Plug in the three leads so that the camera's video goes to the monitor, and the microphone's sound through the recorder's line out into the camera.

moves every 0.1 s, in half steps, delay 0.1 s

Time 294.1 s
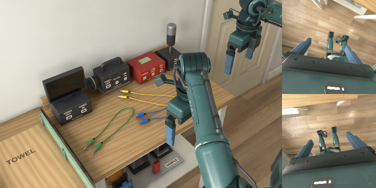C541 R578649457499600495576504565110e644630467 L526656393502600500574499568110e536622320

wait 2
R498502498498502502500
R493504493495504505500
R488506490491506507500
R482506487487510510500e505502503
R477508481484512513500
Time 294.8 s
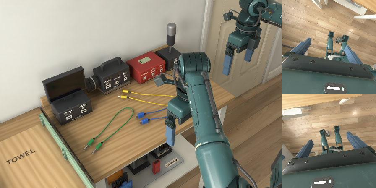C541 R576650455494599490578511562110e645630467 L526656393502600499574499567110e536622320

R474506476480516513500
R471506472474520516500e510506511
R467504469468522517500
R464498465464526518500e514508512
R460492462458530517500
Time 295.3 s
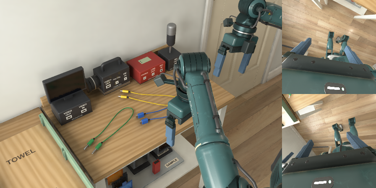C541 R567651448477592469584535541110e647632470 L526656393502600500574499567110e536622320

R459484460454534515500e517510516
R458478462448538514500
R458470466439542512500e521514517
R457460474433544509500
R457450482428546505500e523516517
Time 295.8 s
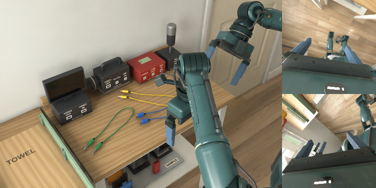C541 R556645439450565443584553487110e651635474 L526656393502600499574499567110e536622320

R459446494421546500500
R459442510415548497500e525520516
R460442531410550494500
R463442548405550491500
R468450568401548489500
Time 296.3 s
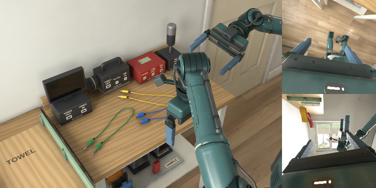C541 R545630443422517440562512422110e658641479 L526656393502600500574499568110e536622320

R471462588397548488500e529520516
R478478605395548486500
R486496618395546486500
R494520629393546486500
R505542633391548487500
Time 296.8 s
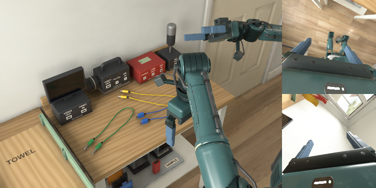C541 R540625471402487482521426436110e665647483 L526656393502600500574499567110e536622320

R516562629395548488500
R528584627397550488500e528522508
R541602617401552489500
R552616601407554490500e525520504
R564626587411554490500
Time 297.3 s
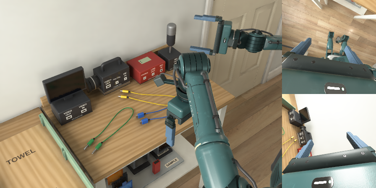C541 R548648503407507535502403525110e673654486 L526656393502600500574499567110e536622320

R574628571415556489500
R581626554421556488500e522514501
R587610541426558491500
R590588530428558495500
R586570517433552496500
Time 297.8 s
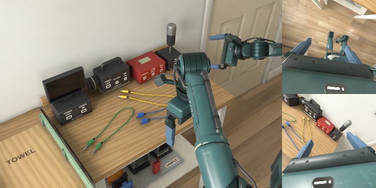C541 R570680518435551556527446580110e679659486 L526656393502600499574499567110e536622320

R578556504439548495500
R569546491444542495500
R560540484451536496500
R554532481459532494500
R547526478465528493500
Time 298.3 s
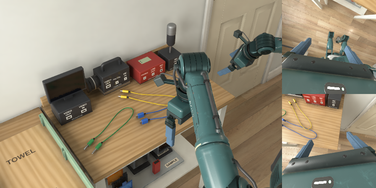C541 R589694516459581542560490579110e685662486 L526656393502600499574499567110e536622320

R539520480471522494500
R533516481475518494500
R526512484481514495500
R517508489487508496500
R509504494493504497500
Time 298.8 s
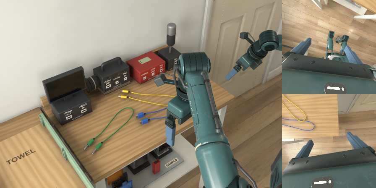C541 R598698511469591528573504568110e688663485 L526656393502600499574499567110e536622320

hold
hold
hold
B506503502
B516508506
B527513511
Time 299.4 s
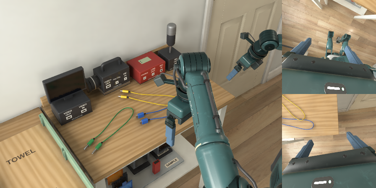C541 R598698511470592526574505567110e687663485 L526656393502600500574499568110e535622320

B537518515
B545523518
B551526521
B555528523
B557528523
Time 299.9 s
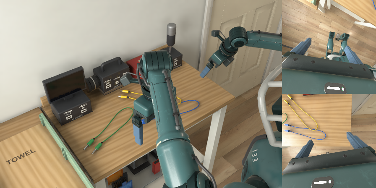C541 R567698517469592524570505571110e657663497 L502656395502600500569499572110e516622323

B555527522
B551526521
B546524519
B539520516
B530515513
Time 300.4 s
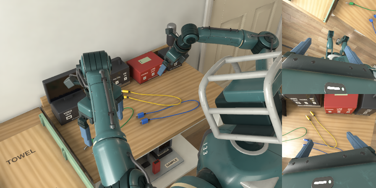C541 R523698522467592522564505577110e615663510 L468656395502600500563499577110e489622324

B520509508
B509504503
hold
hold
hold
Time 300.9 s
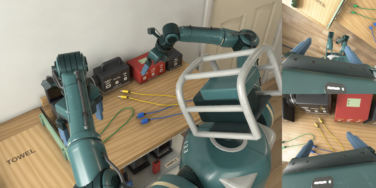C541 R509698523467592521562505578110e601663513 L458656395502600500561499579110e480622325

R498500500498500500500
hold
hold
R486514504500494500490
R471532509500486500476
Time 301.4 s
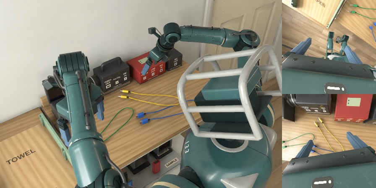C541 R510698523466592520562505578110e602663513 L458656395502600500561499579110e480622324

R461544512500482500500
R457548513500480500472
R452554514500478500500
R447556512500476500474
R450558514500476502500
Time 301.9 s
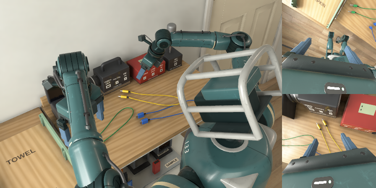C541 R499710526464592514547506588071e594667515 L458656395502600500561499579110e480622324

R452560516500476502478e460516504
R454556515502476500500
R455552513502478500485
R461544512500482502500
R471534509500484502500
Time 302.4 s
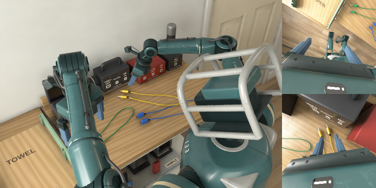C541 R486726530462592506526505596031e582672516 L458656395502600500561499579110e480622324

R485520504
hold
hold
hold
hold
hold
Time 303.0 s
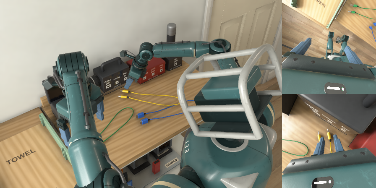C541 R482731531461592503520505598030e578675516 L458656395502600500561499579110e480622324

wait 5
R498506500
R496514501500500500503
R494522501
R494524501500500500496
R494524501
R494524501
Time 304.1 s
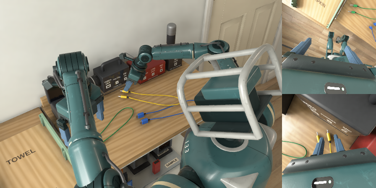C541 R481735532461592503520505598029e577677516 L458656395502600500561499579110e480622324

R494522501
R496516501
R498508500
R500504500
hold
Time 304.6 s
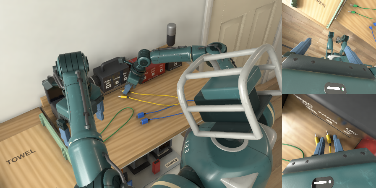C541 R480740532461592503520505598028e575679516 L458656395502600500561499579110e480622324

hold
R500500500500500500472
hold
hold
hold
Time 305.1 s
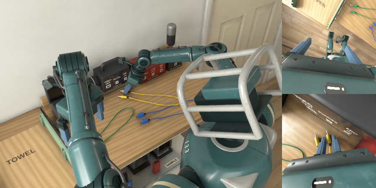C541 R480740532461592503520505598015e575679516 L458656395502600500561499579110e480622324

hold
hold
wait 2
R508484497500504500500
R517470495500508500500e516476501
R527466494500514500500
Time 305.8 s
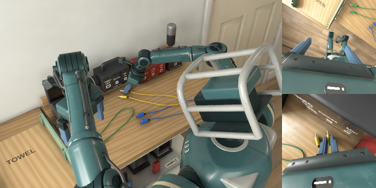C541 R480739531461592503521505598011e576678516 L458656395502600500561499579110e480622324

R535472492500520498500
R546482497500524498500
R553486504500528500500
R558488509500530500500
R561490513500530500500
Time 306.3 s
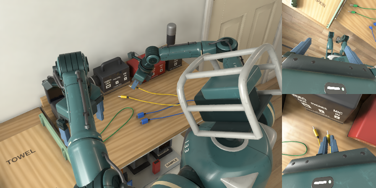C541 R491732530462592512540505592011e586673516 L458656395502600500561499579110e480622324

R557494515500532500500
R554500520500532498500
R553504528500532498500
R552508536500532500500
R555510542500532500500e534502495
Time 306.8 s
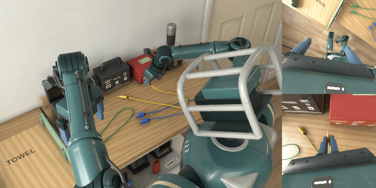C541 R506731536468592522566505575011e598674516 L458656395502600500561499579110e480622324

R555510542500530500500
R542508538500522500500
R529508532500514500500
R512506526
R501502522500504500500
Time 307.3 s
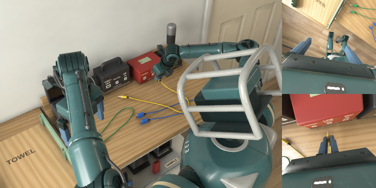C541 R518733546473592529581505558011e606675515 L458656395502600500561499579110e480622324

R496502513
hold
hold
R500500500
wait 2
R498502500
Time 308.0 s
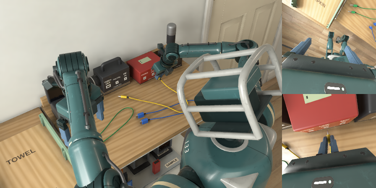C541 R518734549474592530582505557011e605676515 L458656395502600500561499579110e480622324

R496502503
R495502505
R493502507
R493502505
R494502503
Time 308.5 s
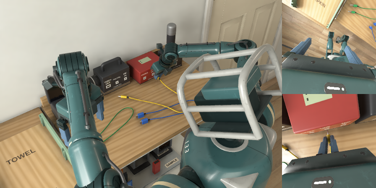C541 R517734550474592530582505556011e604676515 L458656395502600500561499579110e480622324

hold
R500500502
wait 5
R500498502
R499500504
R497500505
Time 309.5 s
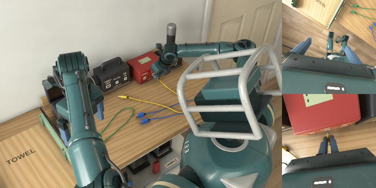C541 R517734551474592530582505557011e603676515 L458656395502600500561499579110e480622324

R494502503
R496500503
R498502502
R498502502
R498502502
hold
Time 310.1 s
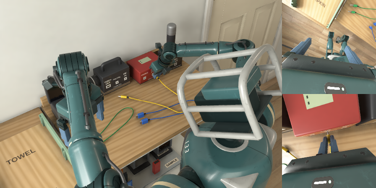C541 R516734552474592530582505556011e602676515 L458656395502600500561499579110e480622324

hold
R499502504
R497502507
R495502509
R493502509
R494502511
R494502511502500500500
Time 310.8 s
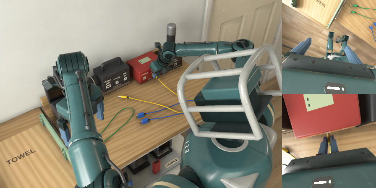C541 R515734553474592529582505557011e601676516 L458656395502600500561499579110e480622324

R494502511
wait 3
R499502506
hold
hold
R497502509
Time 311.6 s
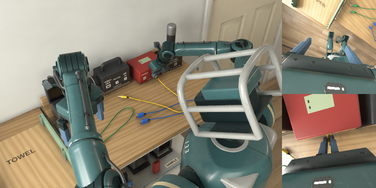C541 R515734554474592529582505557011e600675516 L458656395502600500561499579110e480622324

R495502509
R495502509
R495502509
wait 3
R493502509
hold
R491502509
hold
hold
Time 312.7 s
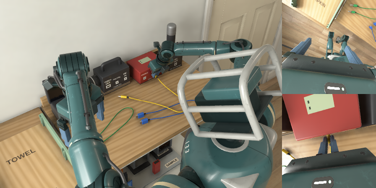C541 R514734554475592529582504556011e599675516 L458656395502600500561499579110e480622324

hold
hold
R493502509
R495502507
R499502504
R500502502
R502502500
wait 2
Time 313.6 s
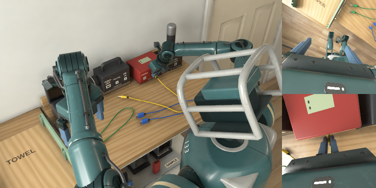C541 R514734554474592530582505557011e600676516 L458656395502600500561499579110e480622324

R502502500
hold
hold
R502502500500500498514
R502500500500500498518
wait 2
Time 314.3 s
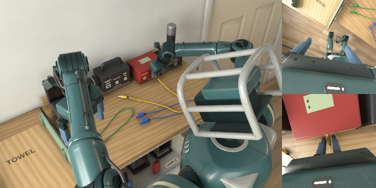C541 R515735554475592530582504557024e600676516 L458656395502600500561499579110e480622324

hold
hold
R500500502
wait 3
R503486493
R506472487
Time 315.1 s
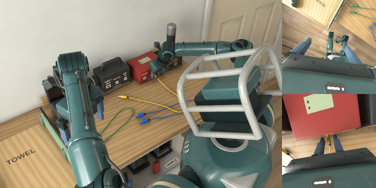C541 R515734554475592530582504557029e600676516 L458656395502600500561499579110e480622324

R506468485e512486496
R501472484498496500500
R486478476498490500500
R472488466500482500500
R457490456500474500500
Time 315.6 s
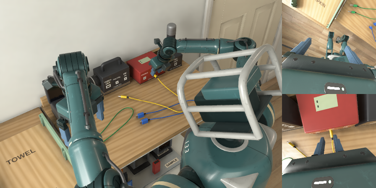C541 R514727548473592528579505561029e602673515 L458656395502600500561499579110e480622324

R448490450500468500500
R445494448500466500500e470488501
R446498450500466500500
R448500453500468500500
R449504457498470500500
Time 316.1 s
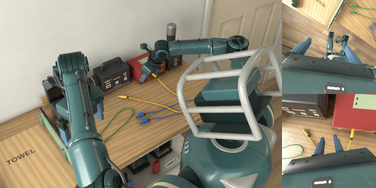C541 R500725535466592519557504582029e595671516 L458656395502600500561499579110e480623325

R449510461498468500500
R449516461500464500500
R450520463500466500500
R452522467500470500500e459504498
R460524476500476502500
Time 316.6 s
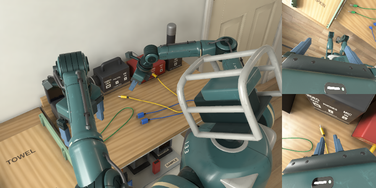C541 R486729524462592507529505596029e584673516 L458656395502600500561499579110e480622325

R465528483500484502500
R474532492500492500500
R482532499
R490528504
R495522505
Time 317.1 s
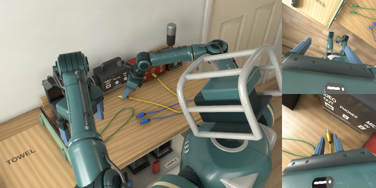C541 R479737521461592503519505598029e575675515 L458656395502600500561499579110e480622324

R496512503
hold
hold
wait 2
R500502498500500500496
R499504496500500500493
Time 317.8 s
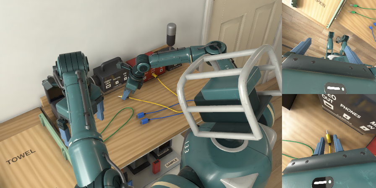C541 R478739522461592503519505598029e574677515 L458656395502600500561499579110e480622324

R499504496
hold
hold
R500500500500500500478
hold
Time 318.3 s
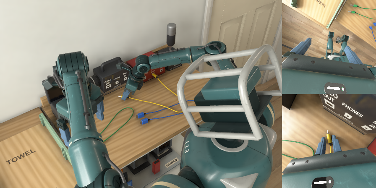C541 R478740521461592503519505598017e574677515 L458656395502600500561499579110e480622324

hold
hold
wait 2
R506490501500506500500
R510480500500510500500
R515472504500516500500
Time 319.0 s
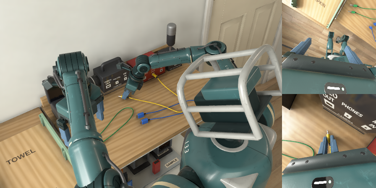C541 R479739521461592503521505598011e575677515 L458656395502600500561499579110e480622324

R515472508500522500500e514478500
R514478510500524500500
R510484513500526500500
R508488513498526500500
R506490513500526500500
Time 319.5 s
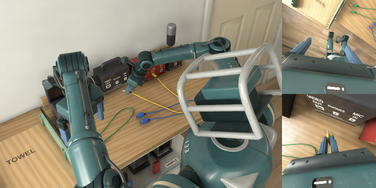C541 R482733523462592511540505592011e577672515 L458656395502600500561499579110e480622324

R506492515500528498500
R506494515500528498500
R506496515500528498500e491488495
R507496517500528500500
R505496519500528500500
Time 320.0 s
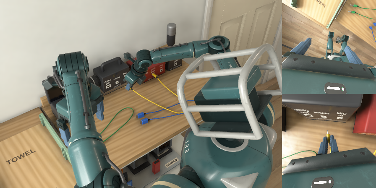C541 R484731527468592520562505578011e576670515 L458656395502600500561499579110e480622324

R505500519500528500500
R502502524500524500500
R498502529500520500500
R498502525500514500500
R497500517500510500500
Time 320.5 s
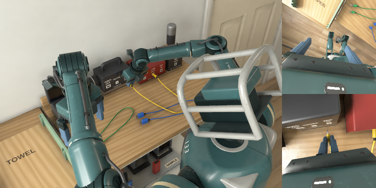C541 R484731534473592527579505561011e573670514 L458656395502600500561499579110e480622324

R498498510500506500500
R499500504
hold
hold
hold
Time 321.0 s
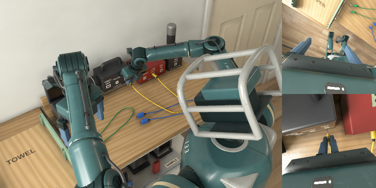C541 R484731536475592528582505557011e571670514 L458656395502600500561499579110e480622324

R498498500
R498498502
R501496504
R501496506
R501498506
hold
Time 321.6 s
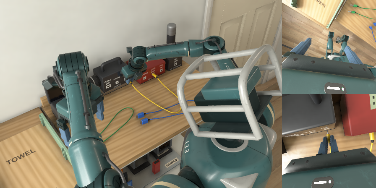C541 R483730538474592528582505557011e571670514 L458656395502600500561499579110e480622324

R499502504
hold
R496500503
R496500503
R496500503
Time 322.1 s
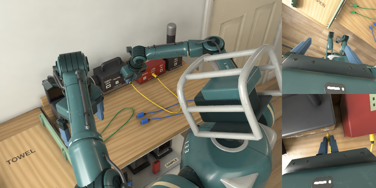C541 R483730538475593528582505557011e571670514 L458656395502600500561499579110e480622324

hold
R499500504
hold
R500498502
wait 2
R501498504
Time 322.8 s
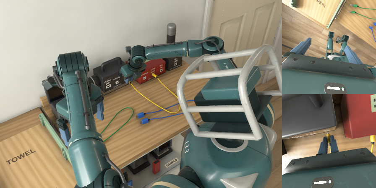C541 R482730539474593528582506557011e570671514 L458656395502600500561499579110e480622324

R499498506
R497498507
R495498509
R495498509
R497498509
